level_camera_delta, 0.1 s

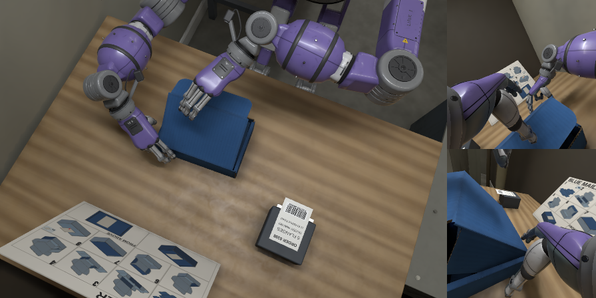R -179 925 311, 27 96 8, 44 -5 -90, 96, tips 15 -12 123, 24 106 124, 6 107 125, -10 40 66. L -66 783 368, -36 92 -18, 62 38 69, 90, tips 15 6 125, 21 -100 126, 4 -99 126, -12 -100 122. Base. Camera 1792, -1 96 29, 100 1 0

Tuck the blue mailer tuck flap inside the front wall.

R501500502500500500499t500500500i500500500m500500500r500500500 L501510502500500500499t500499500i500500500r500500500 B500500500
